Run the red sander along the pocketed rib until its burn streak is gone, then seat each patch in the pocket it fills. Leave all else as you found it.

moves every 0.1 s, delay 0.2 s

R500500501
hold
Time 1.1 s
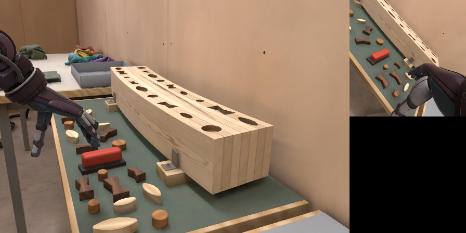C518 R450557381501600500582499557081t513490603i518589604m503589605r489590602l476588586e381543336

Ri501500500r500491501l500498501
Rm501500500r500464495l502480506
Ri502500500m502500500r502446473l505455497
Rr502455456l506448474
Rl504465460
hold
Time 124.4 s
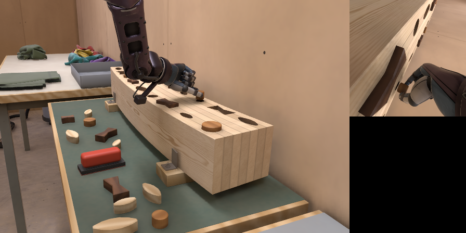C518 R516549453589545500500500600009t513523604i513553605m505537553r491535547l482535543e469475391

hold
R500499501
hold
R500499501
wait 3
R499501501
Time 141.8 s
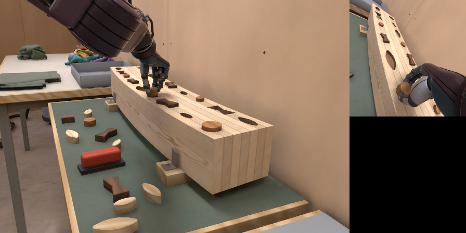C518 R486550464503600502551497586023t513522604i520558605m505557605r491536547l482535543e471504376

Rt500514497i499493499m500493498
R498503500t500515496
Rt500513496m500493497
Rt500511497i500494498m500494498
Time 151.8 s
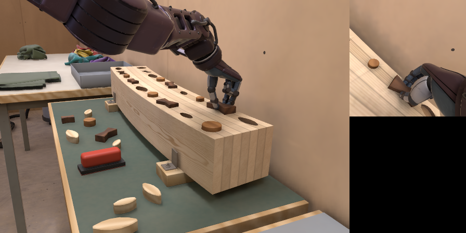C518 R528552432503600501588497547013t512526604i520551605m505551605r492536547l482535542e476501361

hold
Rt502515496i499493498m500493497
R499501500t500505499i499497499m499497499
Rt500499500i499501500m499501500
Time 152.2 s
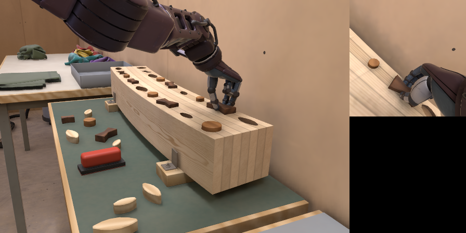C518 R528552432503600501588497547013t512526604i520551605m506551605r492536547l482535542e476500361

R499500500t500497500i500503500m499503500
R498499500t500495500i500505500m499505500
R498495500t500482500i500518499m500517499r500500503l500499503
R498491499t500480500m500517500r500499503
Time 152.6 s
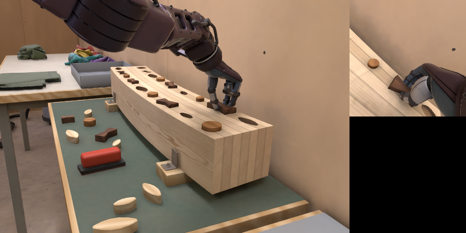C518 R528552432503600501588497547019t512523604i520554606m505555606r492536547l482535542e476500361

R494485495500499500500t500488500i500512500m501512500r500498506l501498505
R488481490500496500500t500497500r500499504l500499502
R481482483500490500500l501498503
R477487479499485500500r500500502l500499502
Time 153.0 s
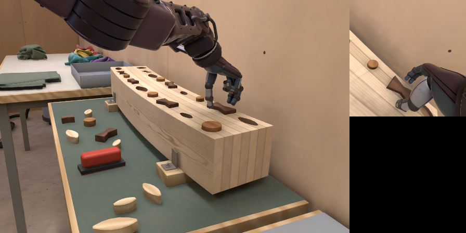C518 R527548430503600501587497548051t512507604i520570605m505570605r492534551l482534546e477499356

R473491476499481500500
R472494475500480500500r500500502l500500501
R472498474500480501500l500500501
R471501474499480501500r500500501l500500501
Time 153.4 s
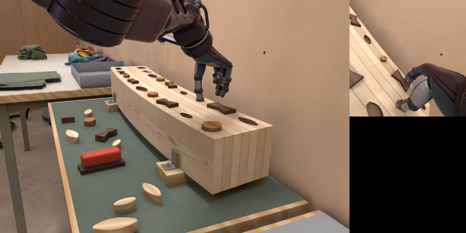C518 R518543421504600501575496566049t512508604i520570606m505570606r492534554l482532549e475496341

R471503475499480500500
R471505475500480500500
R471508475500479501500
R472510475500479501500
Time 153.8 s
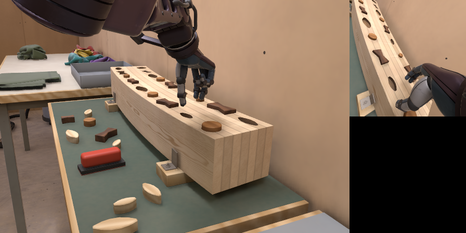C518 R505543410503600502550497586049t512508604i520570606m505570606r492534555l482532550e471492326

R473512475499480501500e492485476
R474514475499480500500
R476516476500480500500
R477518477500480501500
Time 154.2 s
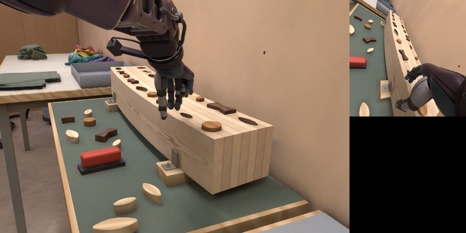C518 R495548401502600502526498596049t512508604i520570606m505570606r492534555l482532550e467486317

R478520478499480501500
R478523479499480500500
R480526482499480500500
R482528484499480500500
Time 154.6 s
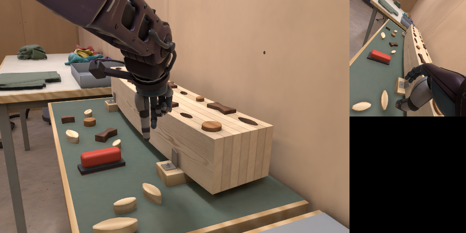C518 R485557390502600502494498600049t512508604i520570606m505570606r492534555l482532550e464485312

R484531487499480500500
R487533489500480500500
R491531493500482500500
R494529495499484500500
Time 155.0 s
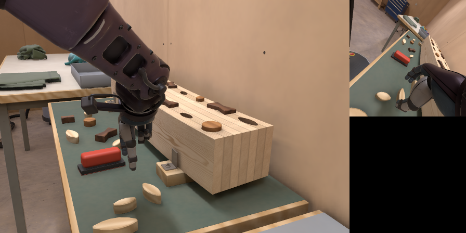C518 R479568385501600501470499595049t512508604i520570606m505570606r492534555l482532550e463490314

R496524498499488500500
R498518500499493500500
R499511500
hold
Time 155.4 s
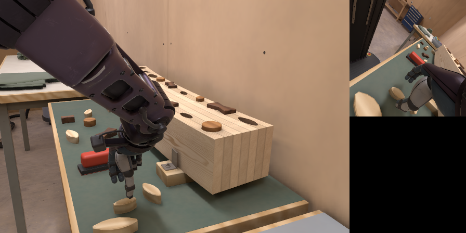C518 R476580383500600501451499587049t512508604i520570606m505570606r492534555l482532550e463496319

hold
R500500501
R500500501
hold
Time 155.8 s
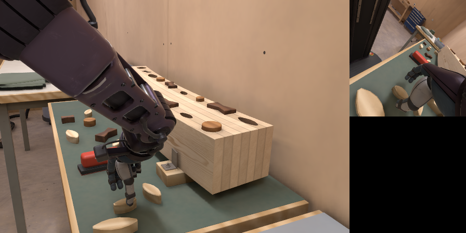C518 R476581383500600501450499587049t512508604i520570606m505570606r492534555l482532550e463497320

hold
hold
hold
R500500501
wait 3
R500507501t500512500i500489500m500488500
R501514502
R500513502t500512500i500488500m500487500
R500508501t500511500i500488500m500489500
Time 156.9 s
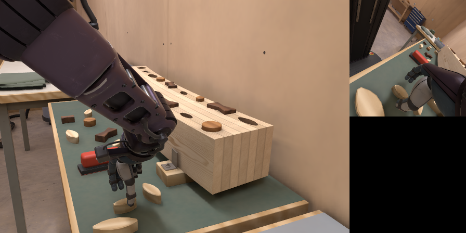C518 R477584384500600501450499587034t512516605i520563606m505562606r492534555l482532550e463499321

Rt500509500i500494500m500494500
Rt500504500i500494500m500495500
Rt501500499i500497499m500498499
Rt501509497i499492498m500493497r500500499l500501499
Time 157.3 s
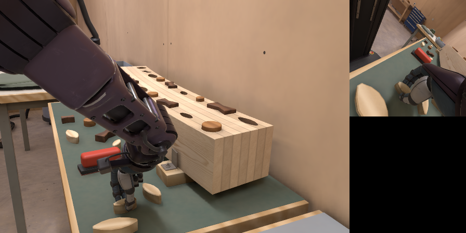C518 R477586384500600501450499587017t512524605i520554606m505554606r492534555l482532550e462500322

R499494500t502519493i498489496m499490495r500500497l501500498
R499488500t503526490i498488496m499488495e503490494
R499479501t503526490i498488495m499489495l501500498e505485491
R499474502i498487495m500488495r500500498l501500498e504483490
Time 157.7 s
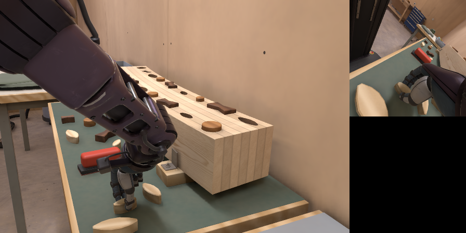C518 R477585384501600501450500587014t512525604i519551605m505551605r492534553l482533548e463499321

R499481502t503525490r500500498
R499492501t503524490r500500498l500500498
Rt502522491i499488495m499489495r500500498l500500498
Rt502520492i499489496m499490495r499500498
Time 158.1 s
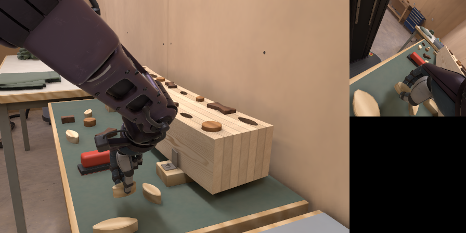C518 R477577384501600501450500587013t512525604i519551605m505551605r492534551l483533546e464494319

R500498501t502518494i499490497m499491496r499500498l500501498
R501488502500502500500
R503478504500504500500t502519493r500501498
R504475507500510500500t502518494l500501499
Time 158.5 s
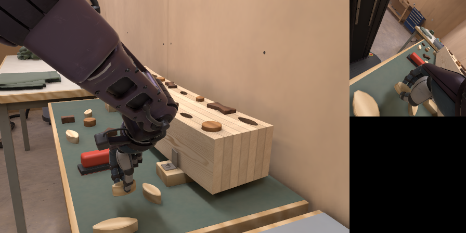C518 R477575384500600501451500587014t512525604i520551606m505551605r491534549l482534544e464493318

R505476510500515500500m500492496
R508477512500518500500
R510478512500519500500
R510479514500520500500m500492497r500501500l500501500
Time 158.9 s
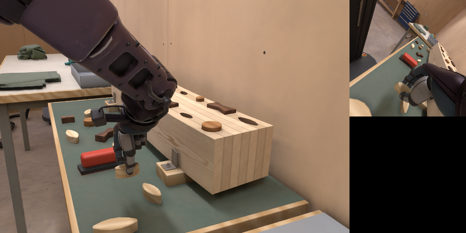C518 R479566387501600501465500594014t512525604i520551606m505551605r492535547l482534543e464488315

R510480515500520500500
R511480516500520500500
R512480517501520500500
R511482517501520500500
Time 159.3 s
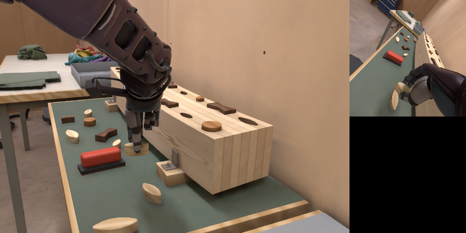C518 R484557392501600500493500600014t512525604i520551606m505551605r492536547l482535543e465485314

R511483517500520500500
R512484518500519500500t502517495i498491497
R513484520500519500500
R514485520500520500500
